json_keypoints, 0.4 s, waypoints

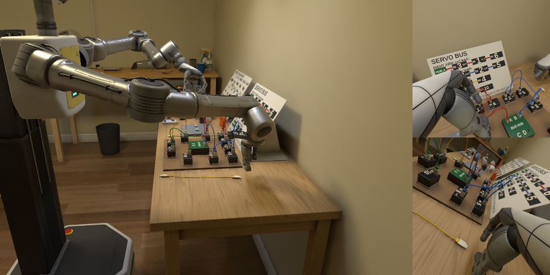R 755 -235 814, 0 0 -100, 15 99 0, 12, tips 16 31 122, 18 71 124, 7 47 80, -11 43 71. L 599 150 1011, -1 -42 -91, -100 0 1, 15, tips 16 -28 122, 18 -73 124, 7 -47 80, -11 -43 71. Base. Camera 488 -1171 1285, 12 93 -35, 99 -12 1
{"right": {"points": [755.1, -235.0, 934.0, 752.3, -250.9, 814.0, 757.1, -219.1, 814.0], "thumb": [16.4, 30.6, 122.3], "index": [18.0, 71.4, 123.9], "middle": [6.9, 46.6, 80.3], "ring": [-10.9, 43.2, 71.4]}, "left": {"points": [600.0, 200.5, 1119.8, 581.3, 150.4, 1010.9, 616.7, 150.4, 1010.6], "thumb": [16.0, -28.4, 122.2], "index": [17.8, -73.1, 123.5], "middle": [6.9, -46.9, 79.9], "ring": [-11.1, -43.2, 70.9]}, "base": [0.0, 0.0, 0.000]}

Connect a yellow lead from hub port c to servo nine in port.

{"right": {"points": [731.0, -224.3, 890.9, 729.7, -240.6, 771.0, 731.2, -208.5, 770.9], "thumb": [16.3, 30.8, 121.8], "middle": [6.8, 46.7, 80.1], "ring": [-10.9, 43.2, 71.5]}, "left": {"points": [600.0, 200.6, 1119.7, 581.2, 150.5, 1010.9, 616.7, 150.5, 1010.5], "thumb": [16.2, -28.7, 122.2], "index": [18.0, -72.6, 123.4], "middle": [6.2, -47.4, 79.3], "ring": [-11.1, -43.2, 70.2]}, "base": [0.1, -0.1, 0.000]}
